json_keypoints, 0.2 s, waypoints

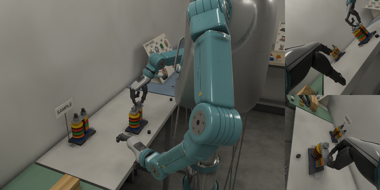R 347 -73 131, 0 0 -100, 75 66 0, 11, tips 10 28 124, 19 63 126, 7 45 69. L 274 250 82, 55 -33 -77, -66 40 -64, 96, tips 15 12 123, 21 -106 124, 4 -106 125. Base. Camera -36 970 710, 30 -85 -44, -94 -33 0
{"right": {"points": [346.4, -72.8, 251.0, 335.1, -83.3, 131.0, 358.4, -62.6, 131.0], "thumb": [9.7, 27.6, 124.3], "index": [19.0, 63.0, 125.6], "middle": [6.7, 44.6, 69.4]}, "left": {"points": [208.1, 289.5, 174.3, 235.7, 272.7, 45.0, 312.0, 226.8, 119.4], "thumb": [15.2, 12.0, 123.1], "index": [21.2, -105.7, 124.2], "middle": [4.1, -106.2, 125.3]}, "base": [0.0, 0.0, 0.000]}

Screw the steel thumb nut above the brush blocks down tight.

{"right": {"points": [346.4, -72.6, 251.0, 339.2, -79.4, 131.0, 354.2, -66.2, 131.1], "thumb": [15.9, 31.7, 123.2], "index": [15.5, 59.4, 124.6], "middle": [6.7, 44.5, 68.7]}, "left": {"points": [208.0, 289.6, 174.3, 235.7, 272.7, 45.0, 312.0, 226.9, 119.3]}, "base": [-0.1, 0.1, 0.000]}
